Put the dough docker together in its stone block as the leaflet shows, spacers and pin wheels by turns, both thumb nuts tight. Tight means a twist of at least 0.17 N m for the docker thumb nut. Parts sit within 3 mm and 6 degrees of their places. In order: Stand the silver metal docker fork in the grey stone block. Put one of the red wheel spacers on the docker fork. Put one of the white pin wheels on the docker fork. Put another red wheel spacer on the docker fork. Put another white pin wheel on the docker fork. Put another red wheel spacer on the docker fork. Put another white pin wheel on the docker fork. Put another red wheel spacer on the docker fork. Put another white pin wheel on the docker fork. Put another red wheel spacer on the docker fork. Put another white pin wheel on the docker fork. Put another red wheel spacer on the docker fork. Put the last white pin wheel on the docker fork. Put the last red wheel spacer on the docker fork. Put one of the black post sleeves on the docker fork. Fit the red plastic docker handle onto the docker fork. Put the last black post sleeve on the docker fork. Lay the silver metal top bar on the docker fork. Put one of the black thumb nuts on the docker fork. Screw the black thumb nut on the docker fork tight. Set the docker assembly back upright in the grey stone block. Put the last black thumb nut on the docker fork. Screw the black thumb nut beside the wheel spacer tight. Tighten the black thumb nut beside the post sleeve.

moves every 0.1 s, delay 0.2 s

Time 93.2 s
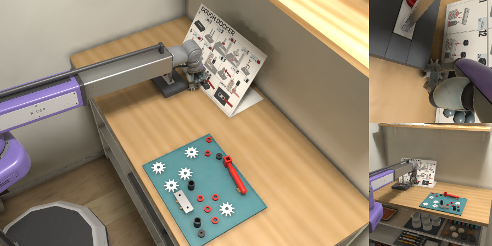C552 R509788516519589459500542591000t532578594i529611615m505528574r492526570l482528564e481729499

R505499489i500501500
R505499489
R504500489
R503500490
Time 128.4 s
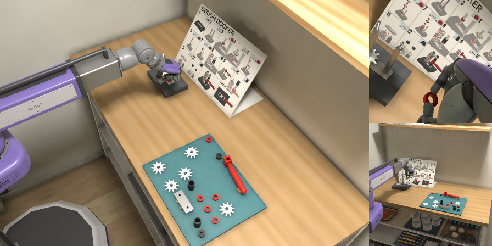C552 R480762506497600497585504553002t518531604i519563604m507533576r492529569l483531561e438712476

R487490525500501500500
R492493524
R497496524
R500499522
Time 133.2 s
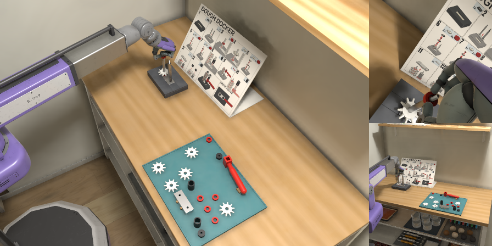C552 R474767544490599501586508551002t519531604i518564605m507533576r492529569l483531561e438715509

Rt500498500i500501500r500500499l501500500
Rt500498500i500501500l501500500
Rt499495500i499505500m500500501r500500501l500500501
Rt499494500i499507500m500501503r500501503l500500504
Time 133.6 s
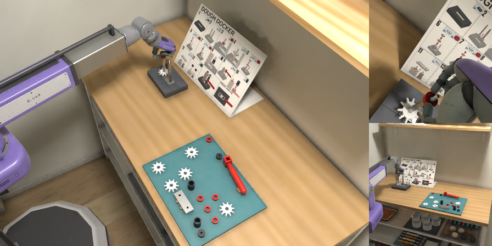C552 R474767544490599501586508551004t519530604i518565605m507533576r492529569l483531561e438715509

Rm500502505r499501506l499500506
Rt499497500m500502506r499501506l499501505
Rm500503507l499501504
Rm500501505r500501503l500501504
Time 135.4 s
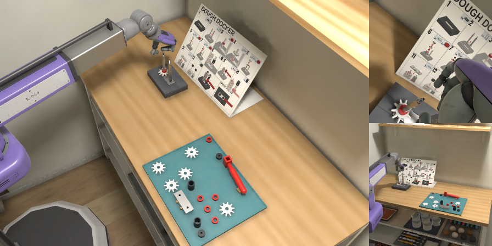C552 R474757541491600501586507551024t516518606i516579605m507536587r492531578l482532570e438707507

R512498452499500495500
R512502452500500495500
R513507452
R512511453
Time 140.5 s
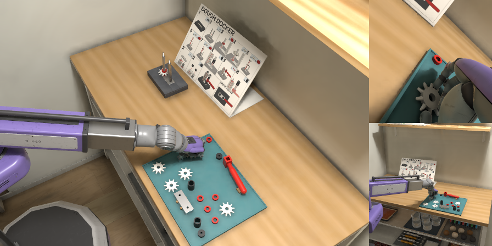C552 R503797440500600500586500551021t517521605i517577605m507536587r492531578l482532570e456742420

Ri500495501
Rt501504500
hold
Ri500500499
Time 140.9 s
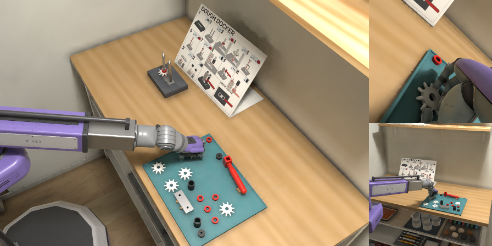C552 R503797440500600500586500551017t517523604i517574605m507536587r492531578l482532570e456742420

hold
Rt500503499
Rt500501499i501496500m500499499r500499498l501500499
Rm500498496r500499496l501499497
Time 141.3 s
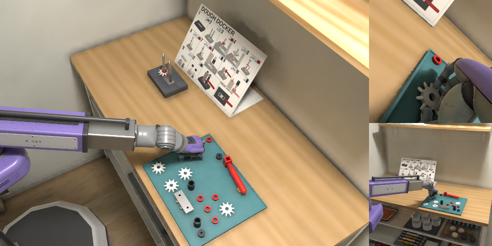C552 R503797440501600500586500551016t517524605i517575605m507536587r492531578l482532570e456742420

Rl501499496
Rt500502499m500498496r500499496l501499496
Ri500497499m500499496r500499496
hold
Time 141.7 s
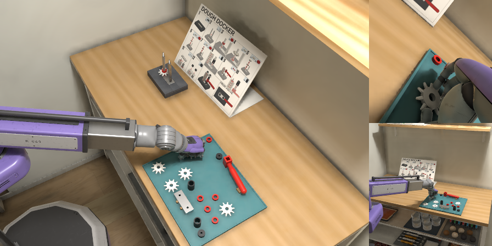C552 R503797440501600500586500551016t517523605i517574605m507535584r492531575l482531567e456742420

hold
Rm500500498r500500497l501500499
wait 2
R499497500
R499493499
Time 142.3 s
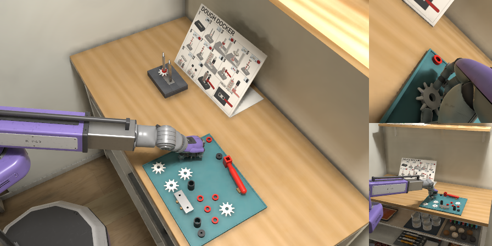C552 R503797440500600500586500551016t517523604i517574605m507534579r492530571l483531564e456742420

R499489500
R499488502
R499485504
R498482506
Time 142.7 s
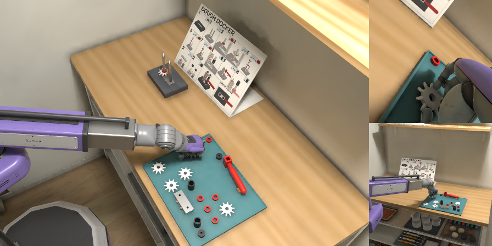C552 R503795439500600500586500551016t517523604i517573605m507534578r492530571l483531563e456740420

R497480508
R495480511
R493482516
R490485521
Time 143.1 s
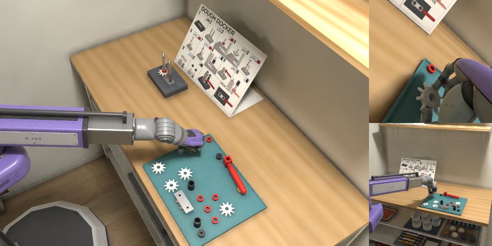C552 R502789442500600499586500551015t517523604i517573605m507534578r492530571l483531563e455735422

R489488526
R489488530500500499500
R489488531
R488488531
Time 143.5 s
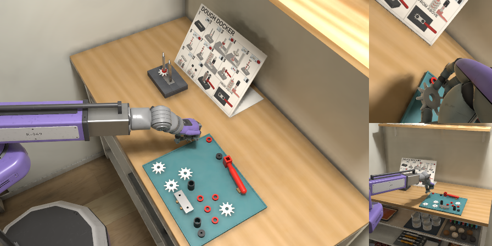C552 R499782450500600499586500551015t517523604i517573605m507534578r492530571l483531563e452730429

R487488532
R487487531
R487486531
R487487531
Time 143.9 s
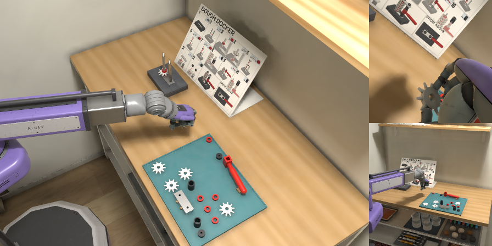C552 R494778463501600499586499551015t517523604i517573605m507534578r492530571l483531563e447726439

R487488532500500499500
R487488532
R488488532
R488488531
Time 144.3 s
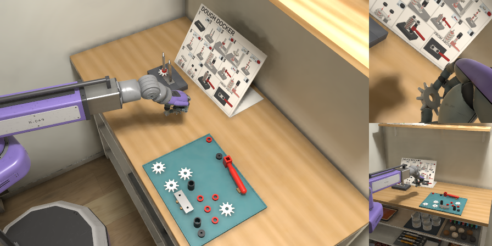C552 R489773476502600499586499551015t517523604i517573605m507534578r492530571l483531563e442722450

R488487532
R488487533
R489488533500500499500
R489489531
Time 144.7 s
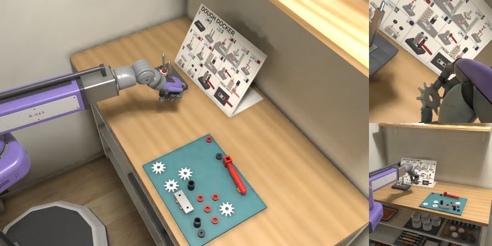C552 R484768489502600499586499551015t517523604i517573605m507534578r492530571l483531563e438718461

R488488531
R488488531
R487488531
R487488529
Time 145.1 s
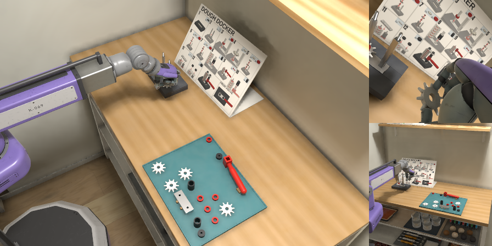C552 R479763502503600498586498551015t517523604i517573605m507534578r492530571l483531563e434714472

R488488528501500499500
R490489527
R494492526
R497495524500500500500
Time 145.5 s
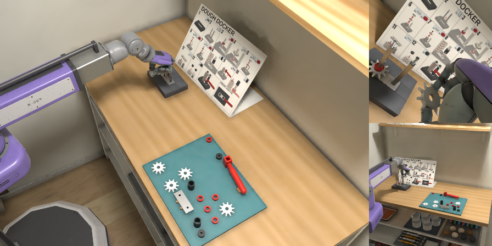C552 R474759514504600499586498551015t517523604i517573605m507534578r492530571l483531563e430710482

R500497523
R502498522
R502499522
R502500522
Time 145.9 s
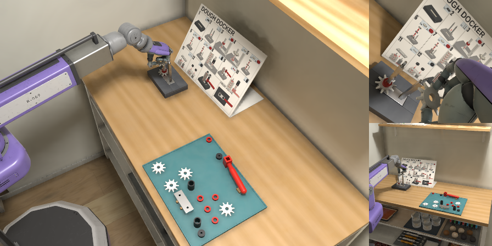C552 R472757524504600498586497550015t517523604i517573605m507534578r492530571l483531563e429709492

R502501523
R501500523
R501500521
R500500518
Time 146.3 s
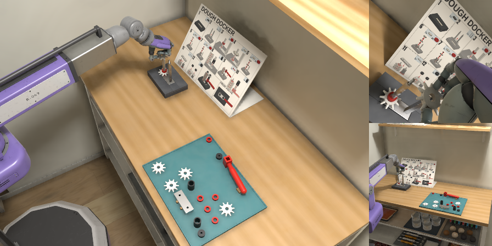C552 R473757534504600498586497550015t517523604i517573605m507534578r492530571l483531563e430709500

R501501513
R501502509
R501503505
R500504501
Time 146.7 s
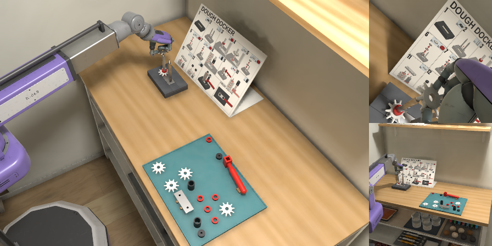C552 R473757542504600498586497551015t517523604i517573605m507534578r492530571l483531563e431709508

R499503499
hold
hold
hold
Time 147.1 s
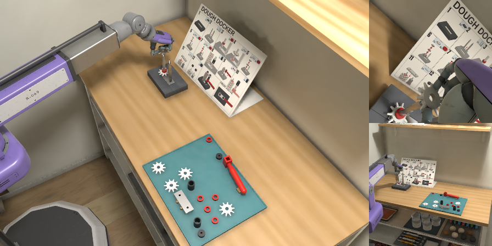C552 R473759544504600499586497551015t517523604i517573605m507534578r492530571l483531563e431711509

hold
hold
R500499498
hold
hold
R500498498
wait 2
R500502499
R500506499
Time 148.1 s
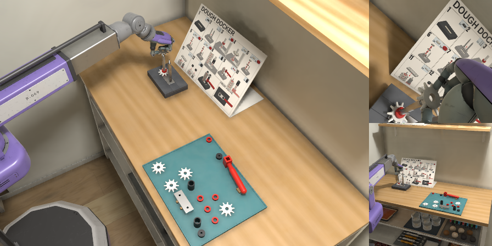C552 R473759543504600499586497551015t517523604i517573605m507534578r492530571l483531563e431711508

R500508499
R500509499
R500508499
R500508499
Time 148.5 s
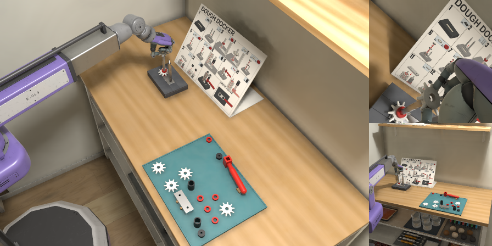C552 R474761543504600499586497551015t517523604i517573605m507534578r492530571l483531563e431713509

R500506499
R500505499
R500504499
R499504499
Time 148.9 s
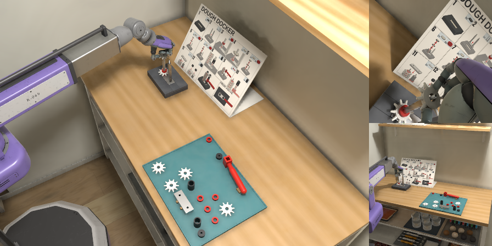C552 R474765543504600499586497551015t517523604i517573605m507534578r492530571l483531563e431716509

hold
hold
hold
R500499498
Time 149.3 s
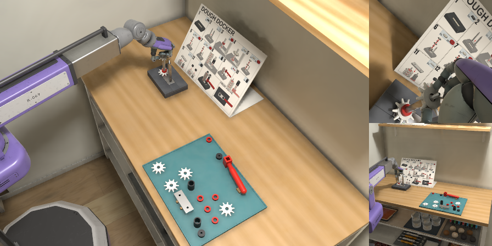C552 R474767543504600499586497551015t517523604i517573605m507534578r492530571l483531563e431717509

Rt500501500i500499500m500500502r500500501l500501502
Rt500497501i500503500m500501506r499501503l500501504
Rt499494502i499505500m499502508r499502505l500501505
Rt499494502i499505500r500501503l500501504
Rm500502503r500501503
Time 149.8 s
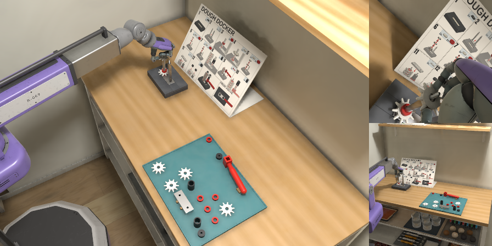C552 R474767543504600499586497551018t517522605i517575605m507534582r492530573l482531566e431717509

Rt500499500r500500502l500501502
Rl500501502
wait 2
R500491499t500503499i500497501l500500501
R500483500t501504498i501495500
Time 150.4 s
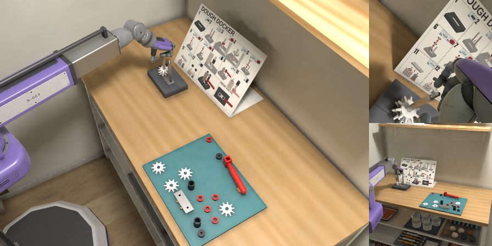C552 R474767543504600499586497551025t516517606i516579605m507537587r491531578l482533570e431717509

R500478499t501504498
R500478497t500501500i500499500
R502482489500502500500t500503499i500497499m500499497r500499497l501499498
R504488479500504501500t500501500i499500500m499500500r499500500l501500501
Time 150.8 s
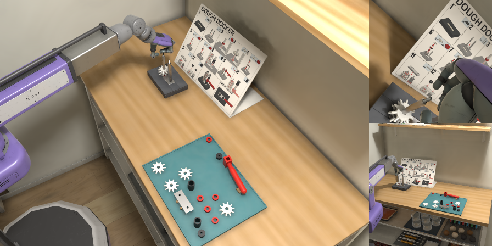C552 R474761543504600499586497551019t517522605i517574605m507537587r491531578l482532570e432713509

R508492467501506502500t500503499i500497499m500499499r500500498l501500500
R511495458501507503500t500501500i500499501m500500502r500500501l500501502
R513497452501508502500i500498500m500500501r500500499l501500500
R513498451500508502500t500499500i500500501r500500501l500500501
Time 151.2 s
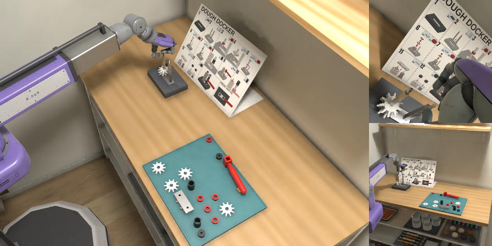C552 R476756534502600499589498545016t517523604i517573605m506536586r491531577l482532570e433708503

R513501451500508501500
R513505451500507500500
R514506451499507500500
R514506451499507500500r500500499
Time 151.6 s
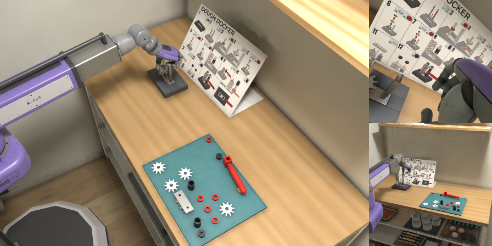C552 R482757515500600500594500535016t517523604i517573606m506536586r491531579l482532570e436708488

R513506452500507500500
R512506452500508500500
R511505452499508500500
R511505452499507500500
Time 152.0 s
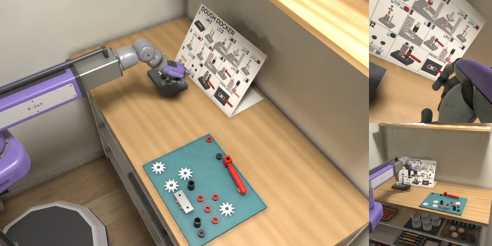C552 R488759495500600501597500526016t517523604i517573606m506536587r491531578l482532570e440710473

R511506452499507500500
R512507452500507500500
R512508452500507500500
R512508452499507500500
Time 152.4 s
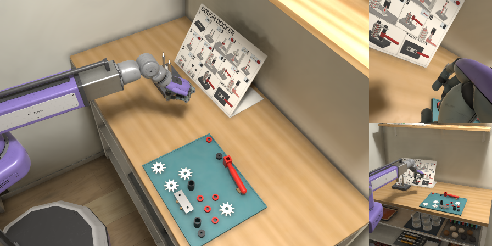C552 R493762476499600500599501516016t517523604i517573606m506536587r491531578l482532570e443712460

R512507452499508499500
R511507453499508499500
R511507452499507500500
R512507453500507500500
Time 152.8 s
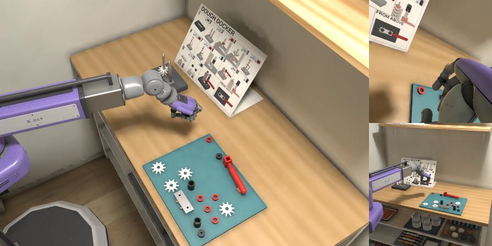C552 R498765457500600500600500505016t517523604i517573606m506536587r491531578l482532570e446715446

R512506453500507500500
R511506454499507500500
R511506454499508500500
R511507454499508500500
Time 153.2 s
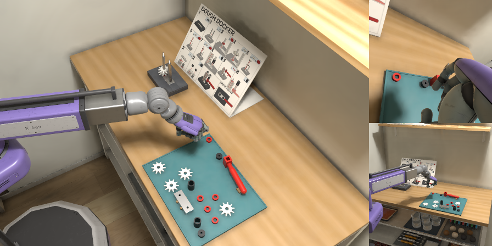C552 R504769438499600501600501496016t517523604i517573606m506536587r491531578l482532570e450718432

R511507453499507499500
R512508452500507499500
R512508452500507500500
R512508453499507500500
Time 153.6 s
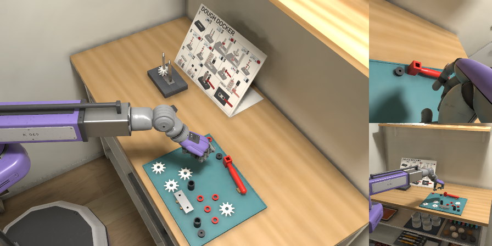C552 R509772419500600500599500485016t517523604i517573606m506536587r491531578l482532570e455720419

R512508453499507500500
R512508452499508500500
R512508452499508500500
R512507454499507499500
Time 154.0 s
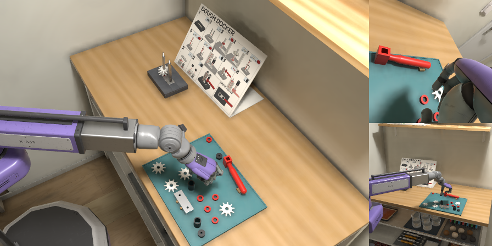C552 R514775399499600500597501476016t517523604i517573606m506536587r491531578l482532570e461723405

R511507458500506499500
R509509464500505500500
R506513471
R505517478
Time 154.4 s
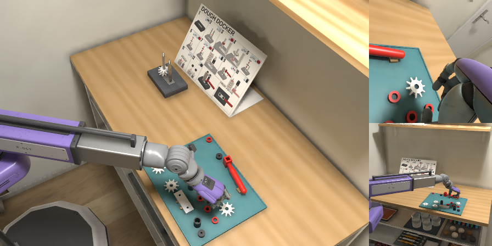C552 R520779381499600501594501467016t517523604i517573606m506536587r491531578l482532570e467726392

R503518484499501499500
R502518488
R501516492
R500514496
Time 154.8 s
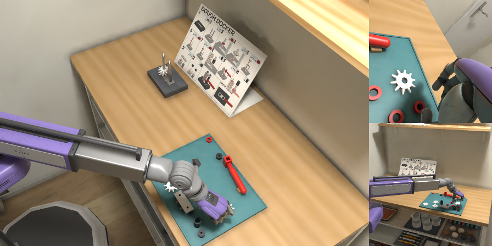C552 R522786372499600500594501465016t517523604i517573606m506536587r491531578l482532570e470732384

R499513499
R500511500
R500506500
R499502500
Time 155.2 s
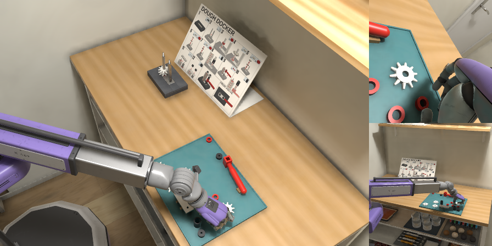C552 R522792371500600500593500464016t517523604i517573606m506536587r491531578l482532570e470737382

hold
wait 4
R499499502
hold
hold
